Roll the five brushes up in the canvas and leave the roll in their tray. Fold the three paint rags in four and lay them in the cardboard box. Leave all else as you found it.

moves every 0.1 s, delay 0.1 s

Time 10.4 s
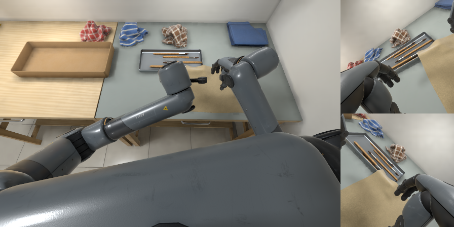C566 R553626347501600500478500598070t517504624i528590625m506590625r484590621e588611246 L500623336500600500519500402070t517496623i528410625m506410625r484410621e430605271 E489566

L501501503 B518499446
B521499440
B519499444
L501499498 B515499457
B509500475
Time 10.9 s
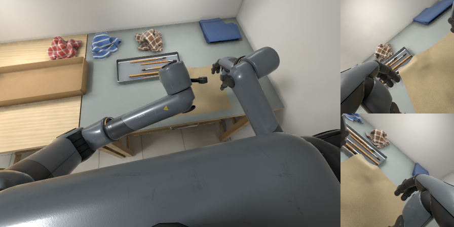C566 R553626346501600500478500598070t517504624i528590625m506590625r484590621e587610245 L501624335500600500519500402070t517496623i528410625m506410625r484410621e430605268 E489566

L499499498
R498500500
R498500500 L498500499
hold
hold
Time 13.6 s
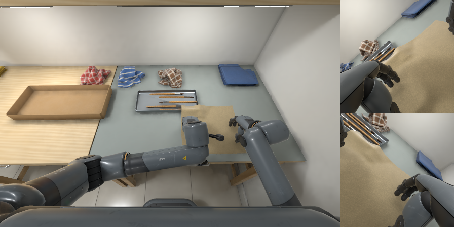C554 R577651330501600500498500600070t517504624i528590625m506590625r484590621e585614218 L523649329500600500499500400070t517496623i528410625m506410625r484410621e438612276 E500554

L500504500
R500501500
hold
hold
R500501500 L500502500
R500503500 L500504500
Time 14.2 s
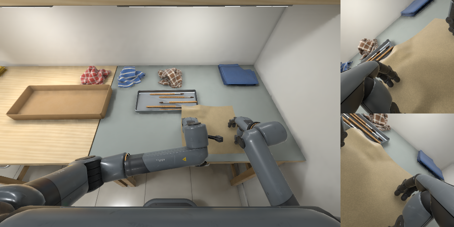C554 R577653330501600500498500600070t517504624i528590625m506590625r484590621e584614217 L523651329500600500499500400070t517496623i528410625m506410625r484410621e438612275 E500554

hold
R500501500
hold
hold
R500501501 L500503500
R500502501 L500504501
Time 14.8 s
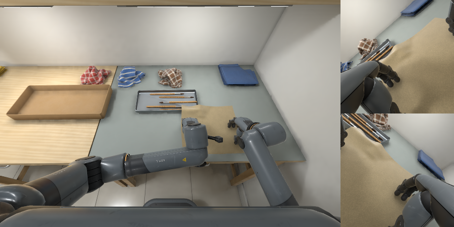C554 R577654330501600500498500600070t517504624i528590625m506590625r484590621e584614217 L523652329500600501499501400070t517496623i528410625m506410624r484410621e438612275 E500554

hold
R500502500 Lm500500501
hold
hold
R500502495 L500504495
R500502489 L500504489t500499501m500499501
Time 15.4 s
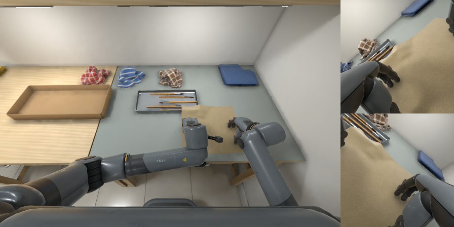C554 R577654330501600501498499600070t517504624i528590625m506590624r484590621e584614218 L524652329500600501499501400070t517497623i528410625m506410624r484410621e439612276 E500554

R500502486 L499504485
R500502486t500497500 L499504484m500503501
R500502486m500497501 L500504484t499507500m500504501
R500502486 L500504484t499507499m500506500
R500502485t499496499 L500504484t500500499i500502500m500501499r500503500
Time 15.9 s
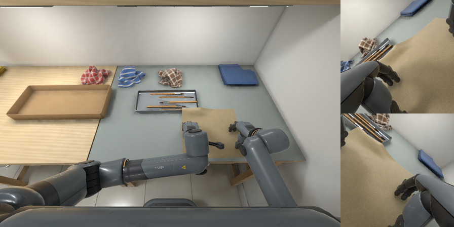C554 R577654324501600501498499600070t517504624i528590625m506593625r484590621e583613211 L523651322500600501499501400069t517493624i528410625m506405625r484410621e438613273 E500554

R500502485t499500500m500499500r500498500 L500504485t500491499i500506500m500503499
R500502485t500509500i500495500m500497499r500496500 L500504485t501483499i499511500m500505500r500504500e498502497
R500502487t501518500i499491500m500494499 L500503486t501489500m500507500r500505500
R500502492t500498500i500501500m500499500r500502500 L500503491t501496500i499507500m500508500r501507500
R500502497t501501500i500498500m500499500r500501500 Lm500508500r501508500
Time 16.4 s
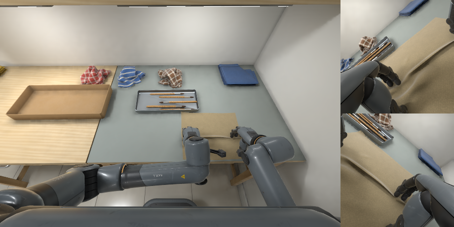C554 R577654317501600501498499600059t516512624i527585625m506590624r484587621e582610204 L523651316500600501499501400047t517477623i527419625m506410624r484415621e437614270 E500554

Rt501506499i500495499m500496500r501494500 Lt500503500i500505500m500506500r501507500
Rt501508499i499493500 Lt500504501
Rt501505500i500496500m500496500 Li500504500r500503500
R500502498t500501500i500500501 L500503497t500504501i500503500r500501500
R501502497t500494500i500504500m500501500r500503500 L500503497t500510501i500497500m500497500r499494500
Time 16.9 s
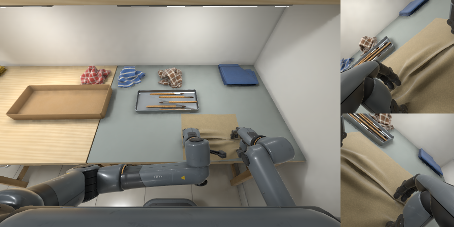C554 R577654317501600500498500600051t517516623i527581625m506588624r484582621e582610204 L523651316501600501499501400043t517478623i527421625m506416624r485424621e436615270 E500554

R501502497t500492500i500504500m500500501r500504500 L500504496m500501500
R501502497t500485500i501510499m500506500r499511500 L500503496t500517500i501491500m500495500r499488500
R501502497t500492500i500504500m500499500r500504500 L500503496t499512500i500498500m500501500r500497500
R501501497t500490500i501507500m500504500r499506500 L500504496t499517499i501493499m500496500r499494500
R501501497t500495500i500502500m500501500r500502500 L500504497t499509499i500497499m500499500r500499500
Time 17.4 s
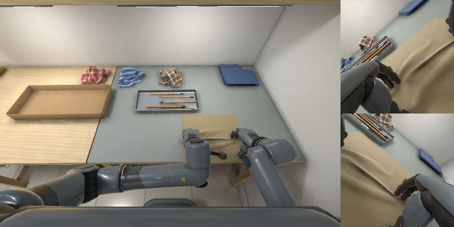C554 R577654315501600501498499600069t517505623i527590625m506591624r484590621e582609202 L524651314501600501499501400060t517490624i527415625m506413624r484414621e437615270 E500554

Rt500491500i501507500m500507500r499507500 L500504496t500515499i501492499m500494500r499493500
R501501498t500492500i501508500m500511500r499508500 Lt500519498i501490500m500488500r499489500
Rt500495500m500511500 Lt500521497i501492501m500485500r499489500
Ri500502500m500510500 Lt500509499i501494500m500485500
Lt500497501i500498500m500486500
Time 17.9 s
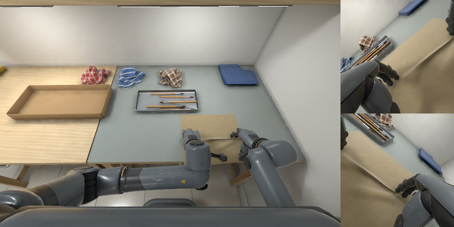C554 R577654314501600500498500600091t517493623i528600625m506601624r483599621e582609201 L524652313500600501499501400094t517513621i528402625m506404624r483401621e436615269 E500554

Lt500493503m500489500
Rm500502500 Lt500494502m500491500
Rm500501500
Rm500500501
Rm500499500 Lm500495500
R500494501m500499500 L498495503m500496500
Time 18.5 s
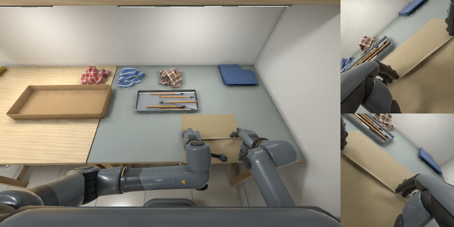C554 R577654314501600501498499600091t517494623i528600625m506603625r483600621e582609201 L524652313500600501499501400093t517508623i528401624m506397624r483400621e436615269 E500554

R502479501m500499500 L498479505t500498500
R504470501t500505500i500495500m500497500r500496500 L497470511t500499500m500503500
R504475499m500495500 L495475520m500506500e500493513
R505483498t500509500i499492500m500491500r501492500 L493483527t500501500m500506500e498492515
R505487499t500505500i500496500m500488500r500496500 L492487529e498492513
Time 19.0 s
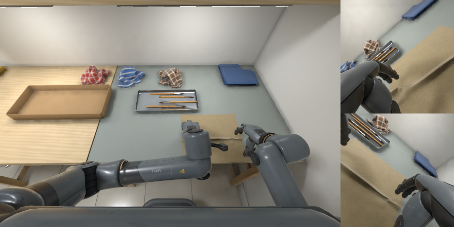C554 R578643314501600500498500600081t517499624i528594625m506599625r483596621e585608202 L522641319500600500499500400091t517506624i528401624m506398625r483400621e437614272 E500554

R505488499t500508500i499492500m500488500r501493500 L491487529e498492512
R505487499t500510500i499490500m500489500r501489500 L491486529
R506487498t500509500i500496500m500500499r501493500 L492487528
R506487498t500499500m500499500r500500499 L492487529
R505490499t500502500i500496500m500495500r500498500 L493490524
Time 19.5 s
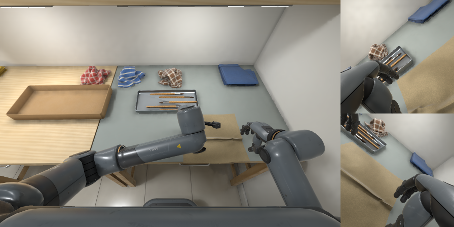C554 R582636313501600500498500600057t517511624i527584625m506586624r484584621e587606202 L517634335500600500499500400090t517507624i528401624m506400625r483400621e436610279 E500554

R502494500t500503500i499491500m500489500r500495500 L496495512
Rt500509500i499494500m500495500
R500500499t500504500i500495500m500495500r500495500
Rt500504500r500495500
Rt500504500i500496500m500498500 Li500499500m500501500
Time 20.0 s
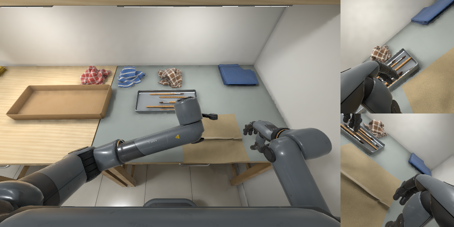C554 R582634313501600500498500600044t517516624i526577625m506577625r485579621e588606202 L516632339500600500499500400090t517507624i528401624m506400625r483400621e436608281 E500554

Rt501519497i499489498m500495499r500497500 Lt500501500i500498500m500512500r501506500
Rt503531491i499482495m500491497 Lt500503499i500496500m500540486r503530495
Rt503533488i499483495m500490497 L500500500t500505499i500496500m500549467r504552475
Rt502520492 Lt500505498i500497499m500539455r503549451
Rt500506498i500497500 Lm500517466r502527457
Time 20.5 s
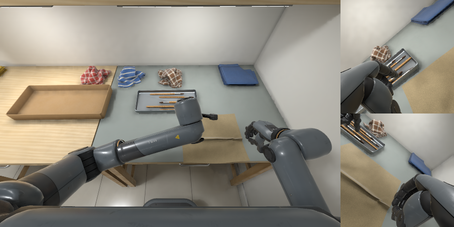C554 R582634313501600500498500600000t519548615i525558621m506566622r485575621e588606202 L516633339500600500499500400073t517511623i529396624m506447601r486445606e436608281 E500554

Lm500505484r500507476
Ri500497499 Lm500501494r500502492
Lm500500498r500500495
Rt498476507i501511503m500506503r500495500 L499501505t500493502i500502500r500499496
Rt498470508i501516503m500511503r500500499 L496503519i500503500
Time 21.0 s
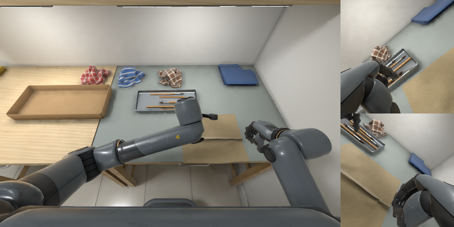C554 R582634313501600500498500600000t519548616i525559621m506565622r485575621e588606202 L516633339500600500499500400069t516513621i529399625m506456575r487461568e436608281 E500554

Rr500501500 L493505531t500489502i499506500
L493505536i499506499e500490513
L493505536t500491499e501489514
L493505535t500491494i499506493e502490512
L493505534t500488487i499509488e503491511
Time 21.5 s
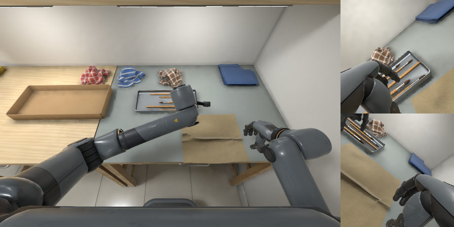C554 R582634313501600500498500600040t517519624i526575624m506575624r485575621e588606202 L513635356500600500499500400049t517498623i527410625m506456575r487460567e436604286 E500554

L492505535t500488486i499511485e504490511
L491505536t500490490i499510490e505490512
L491505536t500490495i499510495e506489512
L492504530t500491498i499510498
L496502516t500495499i499506499
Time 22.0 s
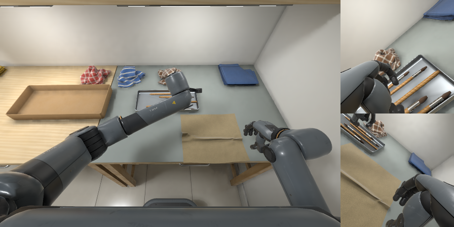C554 R582634313501600500498500600040t517518624i526575624m506575624r485575621e588606202 L508638375500600500499500400022t517480608i526428609m506456575r487460567e439598293 E500554

Li499505500
hold
Lt500499500
Lt500497500
Lt500497500
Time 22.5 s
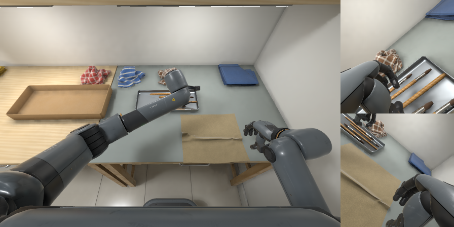C554 R582634313501600500498500600040t517518624i526575624m506575624r485575621e588606202 L508638377500600500499500400014t517476607i526434609m506456575r487460567e440597294 E500554

L500504500t501497499i500505498m500500499r500500499
L500513502t500498500i500502500m500501500r500500499
L501521504t501497499i500503499m500500499
L501523505t500501501i500500501m500500501r500500501
L501521504t500499500i500501500
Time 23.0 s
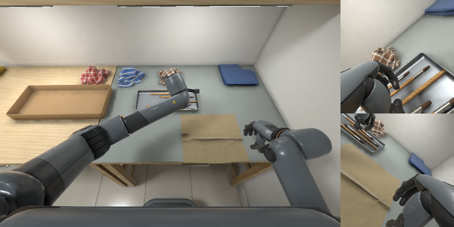C554 R582634313501600500498500600040t517518624i526575624m506575624r485575621e588606202 L508645379500600500499500400008t518471607i525438608m506456574r487460566e441598293 E500554

L500517502t500493498i499507497m500500498r500500499
L500514500t500498500i500499500m500500499r500499500
L500512500i500498501m500500501r500500501
L500510500m500500501r500500501
Lm500500501
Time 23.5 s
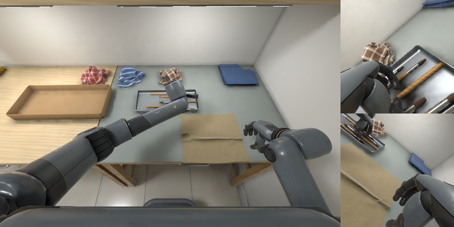C554 R582634313501600500498500600040t517518624i526575624m506575624r485575621e588606202 L508653379500600500499500400006t518469607i525438608m506456575r487460567e444599292 E500554

L499503499
Lt500501501
hold
hold
L500505500
L500506500
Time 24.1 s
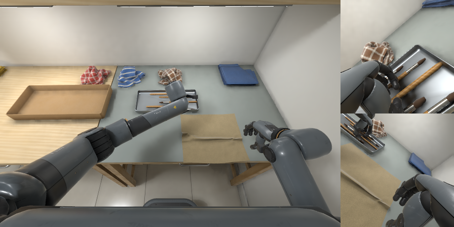C554 R582634313501600500498500600040t517518624i526575624m506575624r485575621e588606202 L508653380500600500499500400006t517469607i525438609m506456575r487460567e444599292 E500554

Lt500501501
hold
hold
Lt501497501i500504500
Lt501495500i500505500
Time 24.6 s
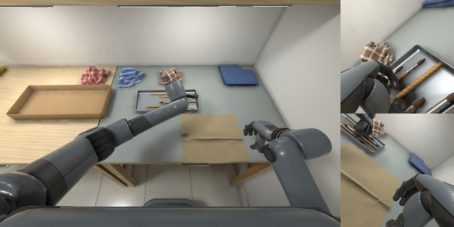C554 R582634313501600500498500600040t517518624i526575624m506575624r485575621e588606202 L508653380500600500499500400006t517470607i525438609m506456575r487460567e445599293 E500554

hold
Lt500497501i499505500
Lt500503501i500501500
Lt501500500i500502499m500500499r500500499
Lt501499499i500503497m500500497r500500497
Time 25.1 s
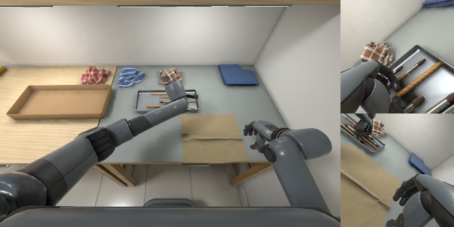C554 R582634313501600500498500600040t517518624i526575624m506575624r485575621e588606202 L508653380500600500499500400000t517466607i525443610m506456575r487460567e445599293 E500554

Li500503498
Lt501497500i500503499m500500497r500500497
Lm500500497r500500497
Lm500500497r500500497
L499504500m500500497r500500497
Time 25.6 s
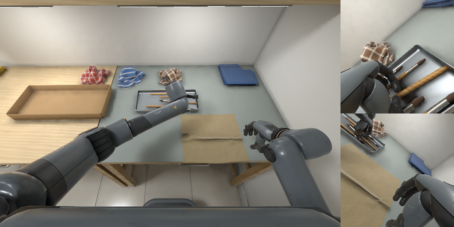C554 R582634313501600500498500600040t517518624i526575624m506575624r485575621e588606202 L508653380500600500499500400000t517465606i525444608m506456571r487460563e445599293 E500554

L499501500m500500497r500500497
L499496500m500500497r500499498
L499493500
L500490500t501497499i500503499m500499498r500499499
L500490500i500503499r500499499
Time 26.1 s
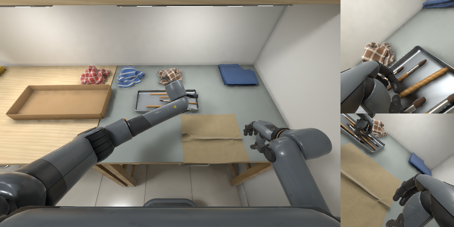C554 R582634313501600500498500600040t517518624i526575624m506575624r485575621e588606202 L508652379500600500499500400000t518463607i525446608m506456566r487459559e444599292 E500554

L500490500t500499501i500501501m500500509r500501508
L500491500t500497502i500502502
L500491500e497496504
Lt500496500
Lt500498498i500503498r500500499
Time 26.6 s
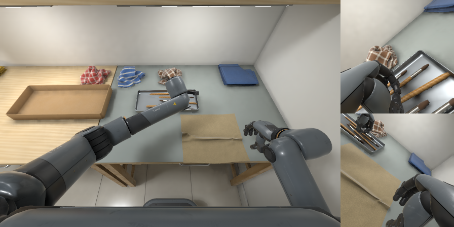C554 R582634313501600500498500600040t517518624i526575624m506575624r485575621e588606202 L508647379500600500499500400000t518461608i524448609m506456574r487460566e443598293 E500554

L499501500t500496497i499505497m500500497r500500497
hold
Lm500500497r500500497
L500500500m500500497r500500497
L501496499t501498499i500502499m500500498r500500498
L502490498t501499500i500499500m500500501r500500502
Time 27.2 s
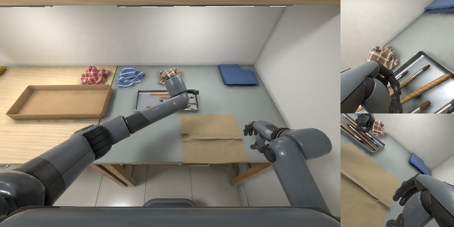C554 R582634313501600500498500600040t517518624i526575624m506575624r485575621e588606202 L508647380500600500499500400000t517460607i524450609m506456571r487459562e442598294 E500554

L503485498t501505500i501493500m500500504r500500504
L503484499t500511501i501487500m500500505r500500505
L502488499t500515500i502484500r500500503
Lt499512501
hold
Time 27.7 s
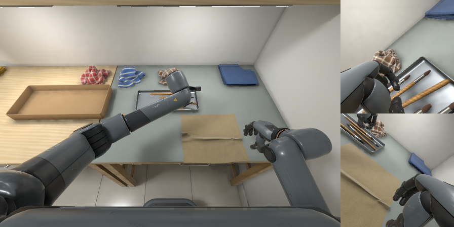C554 R582634313501600500498500600040t517518624i526575624m506575624r485575621e588606202 L509640379500600500499500400007t517470608i525437609m506456575r487460567e442597294 E500554

Lt500503500
hold
Lt500501501i500498503m500500501
Lt500507508i501490511m500499513
Lt500520515i502476516m500488534
Lt500526513i503469510m500458545
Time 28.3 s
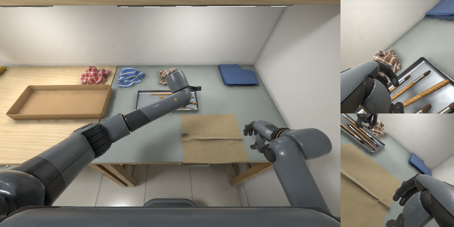C554 R582634313501600500498500600040t517518624i526575624m506575624r485575621e588606202 L509640379500600500499500400020t517479611i526427614m506456579r487460567e442597294 E500554

Lt500528505i502476502m500445533
Lm500452514
Li500496499m500474501
Lm500489499
Li500501501m500499500
